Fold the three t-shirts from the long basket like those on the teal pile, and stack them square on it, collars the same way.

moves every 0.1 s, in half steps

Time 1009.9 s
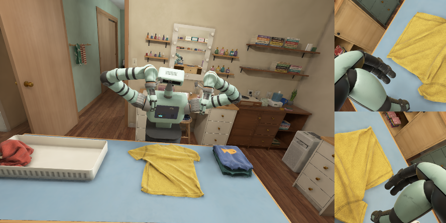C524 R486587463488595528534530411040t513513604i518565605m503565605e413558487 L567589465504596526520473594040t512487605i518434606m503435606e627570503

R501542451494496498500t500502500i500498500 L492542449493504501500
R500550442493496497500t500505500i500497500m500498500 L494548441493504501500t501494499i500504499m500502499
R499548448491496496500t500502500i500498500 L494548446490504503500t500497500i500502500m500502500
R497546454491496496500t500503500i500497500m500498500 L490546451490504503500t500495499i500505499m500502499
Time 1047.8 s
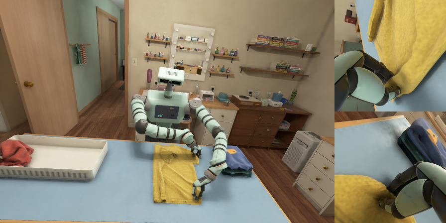C524 R566676464499600498599501515002t513534603i517549604m503549604e474621456 L560674378504591459599502514000t513464603i517453604m503453604e603627470

R492484499499500497500 L496494500500500496500
R479462498500500494500 L491484501497498492500
R470452499501500492500 L487476501495496491500
R465454501501500492500i500489496 L483472504497496492500
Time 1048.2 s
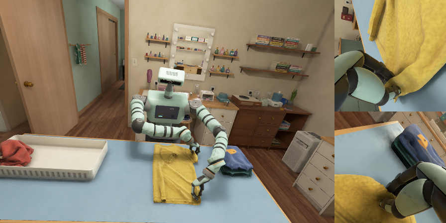C524 R562669463504600498599496515002t513534603i517549604m503549604e469618454 L558671377509590457599497515000t513464603i517453604m503454604e603625470

R462458502501498492500 L481474505497498490500
R461464501500498494500 L480480503497498490500
R457466500500500494500m501495498 L478482502497498492500
R455468499502500494500 L478484502497498492500
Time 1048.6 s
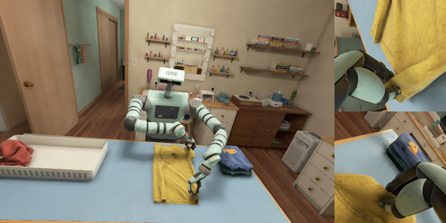C524 R553661463510600498598491515002t513534603i517549605m503549604e458615453 L554667378516588455598491517000t513464603i517453604m503454604e602621469

R470480501501500496500 L484488502498498495500
R488492502
hold
hold
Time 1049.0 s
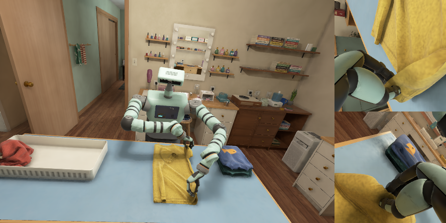C524 R551659463511599499598490515002t513534603i517549605m504548604e453614453 L553666377517587455598490518000t513464603i517453604m503454604e601620468

R499498502
hold
hold
R480490501501500496500 L490494503499500497500e490492494
R460482499500500494500 L482490501496498494500
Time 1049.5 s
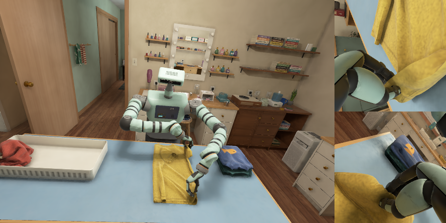C524 R548658463512599499598488515002t513534603i517549605m504548604e451614453 L552666377519587454598489518000t513464603i517453604m503454604e601619468

R449482499500500494500 L474488500495498491500
R447486498501500492500 L471490501497498490500
R447490498501500492500 L473492502497498490500
R447496498500500494500 L476496501497498492500
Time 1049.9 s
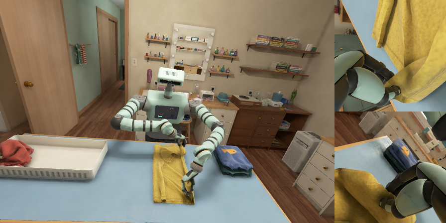C524 R536656462519598499597482515002t513534603i517549605m504548604e438615455 L546664377525584452596483520000t513464603i517453604m503454604e597616466

R450502497500500494500 L478496502495498491500
R451506498500500494500 L477500504495498491500
R452510500500500494500 L478502502497498492500
R455516499500498494500 L478504502497498492500
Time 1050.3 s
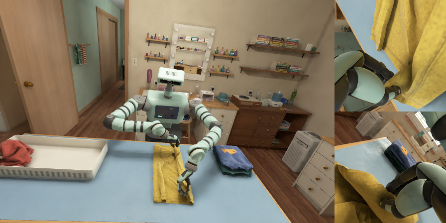C524 R526658461524597499596476515002t513534603i517549605m504548604e425619459 L542665377531581450595477522000t513464603i517453604m503454604e593615464

R458520498501498492500 L478506502497498492500
R461522500503500493500 L480508501496498490500
R463524500502500494500 L484510502496498490500
R466526499500500494500 L486510503497498492500
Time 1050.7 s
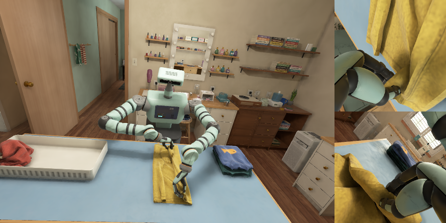C524 R517664460530596500594471515002t513535603i517549605m504549604e414624465 L538667376538577449593471525000t513464603i517453604m503454604e588615463

R472528500500500494500 L486510503497498492500
R475530498500500494500 L488510502495498491500
R485520500 L492506503
R495506502
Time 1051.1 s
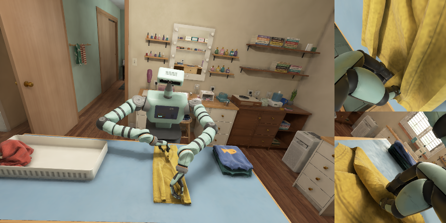C524 R512670460533594501593467515002t513535603i517549605m504549604e409630471 L535669376542574447591467526000t513464603i517453604m503454604e584616462

hold
L503496503
hold
hold
R503496503
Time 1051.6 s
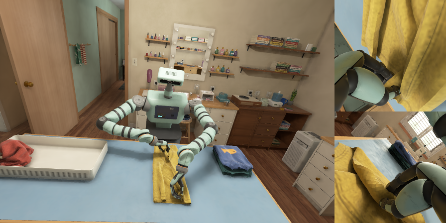C524 R513670460533594501593467515002t513535603i517549605m504549604e409630471 L536669376542574447591468526000t513464603i517453604m503454604e585616462

L503498503
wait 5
Rt501510496i500491497m500497499 Lt501490496i500508497m501502499
Rt500501500i500497499m499500500 L500496504t501499499i500502499m500498500
Rt500494501i501502500m500503500 Lt500507502i500497501m500496502
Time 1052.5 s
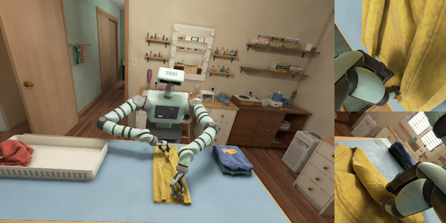C524 R513670460533594501593467515002t513534603i517549605m503549605e409629471 L536670376542574447591468526000t513464603i517452604m504453604e585616462

Rt500492502i500503501m500503501 Lt500509502i500496501m500496501
Rt500493502i500503501 L501496503t500509502m500497501
Rt500495501i500503501m500502501 Lt500504500
R501496503t500493500i500506500m500506500 Lt500507500i500494500m500494500
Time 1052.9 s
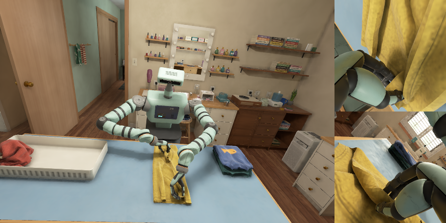C524 R513670460533594501593467515013t513526605i517552606m503552606e409629471 L536669376542574447591468526012t513473605i517449605m503449605e585616462

Lt500505500
L499494504
R499496502
L501496503
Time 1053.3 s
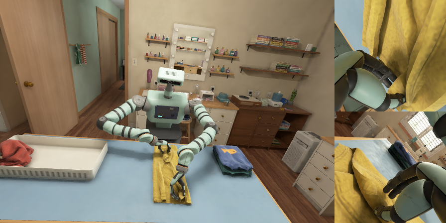C524 R513669460533594501593467515024t513521605i518557606m503558605e409629471 L535669376542574447591468526021t513477604i517443605m503444605e585616462

Lt500502500i500499500m500499500
Rt500494500i500506500m500506500 Lt500506500i500494500m500494500
hold
R501496503i500505500m500505500 L499496504
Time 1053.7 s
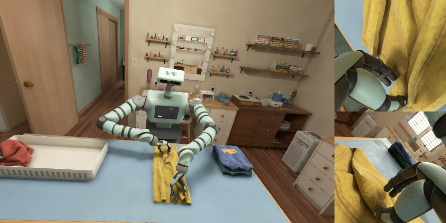C524 R513669460533594501593467515032t513517605i518562606m503562605e409629471 L536669376542574447591468526030t513482604i517439605m503439605e585616462

hold
hold
hold
R492496503500500504500 L495494502501500507500
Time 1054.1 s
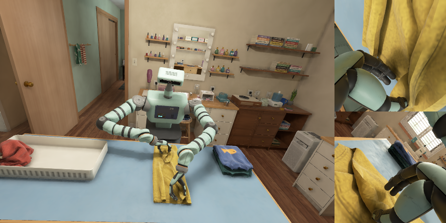C524 R512669460533595501593468515036t512515605i518564606m503564605e409629471 L535669376541574447591468526033t513483604i517437605m503437605e584616462

R480494501499500513500 L487490501503502514500
R477492499497500518500 L482490501503502519500
R475492498499500519500 L482490501503502519500
R477492499499500519500 L484490502503502519500
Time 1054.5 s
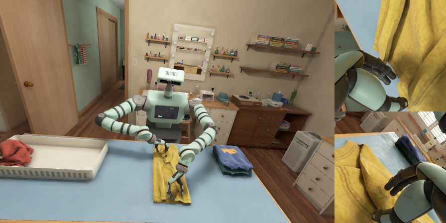C524 R506668459520598500597480515036t512515605i518564606m503564605e407623470 L531668376530581449595480524033t513483604i517437605m503437605e584617462

R477490497499500519500 L484488502503502520500
R479478498498504514500 L489476506505498519500
R486464498499508513500 L499462513508494516500t500501500
R487456499499508513500 L502452516509492515500
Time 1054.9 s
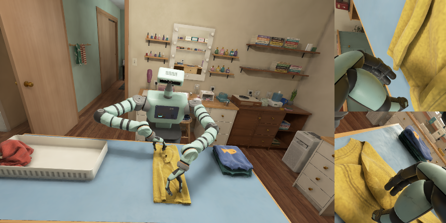C524 R501662458509600498599491511036t512515605i518564606m503564605e407615470 L529662377520587454596492526034t513484604i517437605m503437605e587617463

R489454500499508513500e504450495 L505452515509492515500m500499500e514478502
R488452497501508513500 L505454515508492516500
R488454497501508513500 L503456514508492516500
R494468500499506508500 L503470510507494509500
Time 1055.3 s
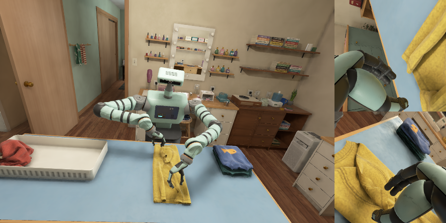C524 R498653458500600498600500505036t512515605i518564606m503564605e407604469 L529654380512591461595501532035t512484604i517437605m503437605e591612464

R499486502 L501488507
hold
hold
R494478493501514503500t500499500 L511476522505488504500t500501500i500499500
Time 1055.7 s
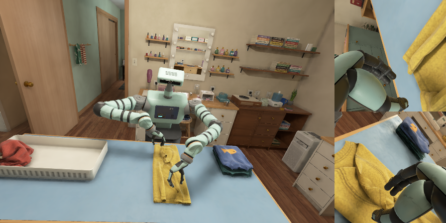C524 R498652457499600498600501503036t512515605i518564606m503564605e407603469 L530653381512592463594501534035t512484604i517437605m503437605e591612464

R488456487501526503500i500501500m500501500 L522454541512478507500m500499500
R489448485500528504500 L526448547515474506500
R490450483500530504500 L524450547513472505500t500501500i500499500
R487452480500530504500 L524448547513472505500
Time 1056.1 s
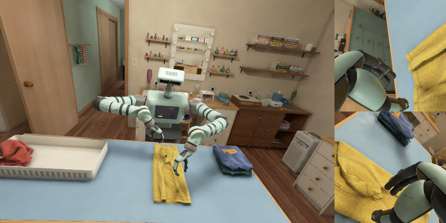C524 R495641454496600500598504480038t512514605i518565606m503565606e405595472 L536643391514596474585501552037t512485604i517436605m503436605e600603467

R486452481500530504500t500499500 L524448547515474506500t500501500i500499500m500499500
R487450484500530504500 L526450547515474506500t500501500
R487450484502528505500i500501500m500501500 L528450548515472506500t500501500i500499500e523452522
R488452482502528505500 L527448550515472506500
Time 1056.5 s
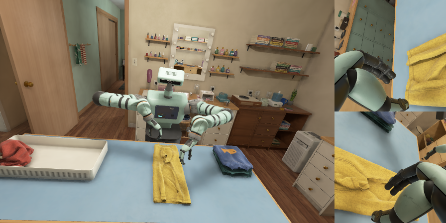C524 R492630450492600502591508459039t512514605i518565606m503565606e405587475 L543633402514598487572499569038t512486604i517435605m503435605e607593472

R488452482500530504500 L525444549515472506500t500501500i500499500
R484448481502532505500 L524444548516474504500
R483444478504532506500t500499500 L523440550514474503500m500499500
R483444478504532506500 L523438550513474501500
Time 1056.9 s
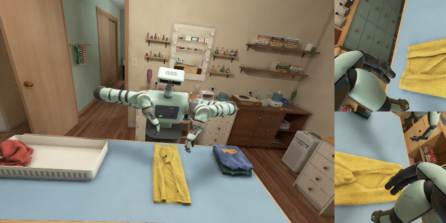C524 R489619446490599507578513438040t512513605i518565606m503566606e406580477 L549621414511599500557494582040t512487604i517435605m503434605e612583478

R485444479506532507500i500501500 L522438552513476501500t500501500i500499500
R485444479507532505500 L520438553514476502500
R483444478504534506500m500501500 L520438551514474502500
R481444477504534506500 L521438549513474501500
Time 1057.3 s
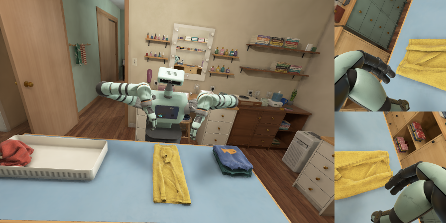C524 R486606441488598515559519421041t512513605i518566606m503566606e409573478 L554609426509599511540486590041t512487604i518434605m503434605e615573485

R483444478506532507500t500499500 L522438552513474501500m500499500
R483444478506532507500 L522438552514474502500
R485446479504530506500 L519440549512476503500
R492466488501518503500 L511462530508486501500
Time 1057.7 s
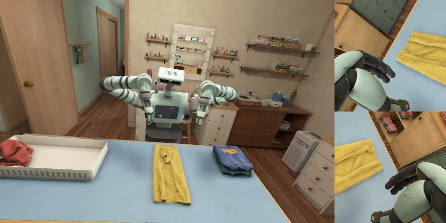C524 R483595436489597522538525411042t512512605i518566606m503567606e415566479 L558597437504598521524479595041t512487604i518434605m503433605e616565493

L504484512
hold
R497498501500500500500
hold
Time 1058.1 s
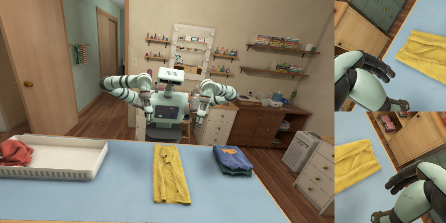C524 R483595436489597522537525411042t512512605i518566606m503567606e415565479 L558596437505597522523477595041t512487604i518434605m503433605e616564494

hold
B492500500
R501498503 B477500500
B463500500
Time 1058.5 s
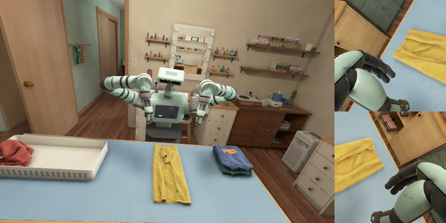C524 R482596441489597523537525411042t512512605i518566606m503567606e414565484 L558597442505597523523477594041t512487604i518434605m503433605e616564499

B453500499
B447500499
B448500500
B454500500
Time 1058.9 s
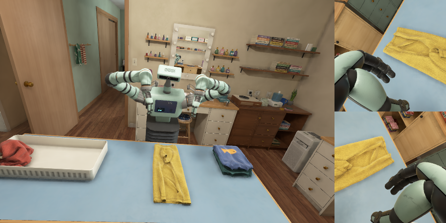C524 R480594467489597521537524410042t512512605i518566606m503567606e413565506 L556595469505598522524478595041t512487604i518434605m503433605e614564521

B464500499
B478500499
hold
hold
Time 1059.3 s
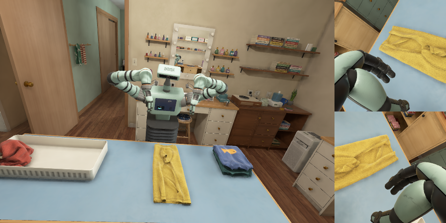C524 R480595474489597522537524410042t512512605i518566606m503567606e412565516 L555596475505597522524477594041t512487604i518434605m503433605e613564530

hold
hold
hold
hold
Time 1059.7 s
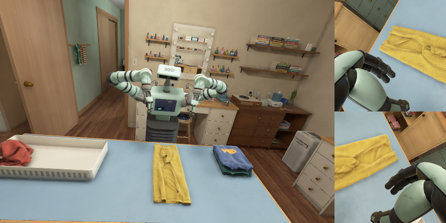C524 R480595473489597522537524410042t512512605i518566606m503567606e412565517 L555596475505597522524477594041t512487604i518434605m503433605e613564531

hold
hold
R509526506498494499500 L491526505497506501500
R516552515494488498500i500501500 L484552513495510502500t501501500i500499500
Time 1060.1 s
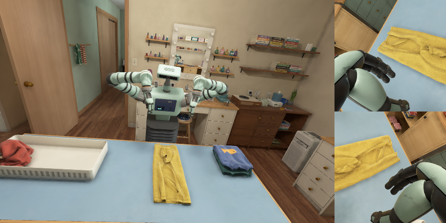C524 R481599474489597521540523411042t512512605i518566606m503567606e412566516 L554601475505598521527479594042t512487604i518434605m503433605e614565530

R518558520493488495500 L482558517492512503500
R518558520493488495500 L482558517492512503500
R519560518495488496500 L483560515494512504500
R519560516495488496500t500499500m500501500 L481560514494512504500t500501500
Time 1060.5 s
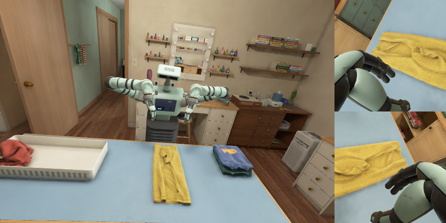C524 R485613477490598515549518415042t512512605i518567606m503567606e408572514 L550615477504599515536485592043t513488604i518433605m503433605e618571529

R519560516494486498500 L481560514493512501500
R517560518493486497500 L482560512495512502500
R517560518493488495500 L481558514494512504500
R517560518495488496500 L481558516492512503500
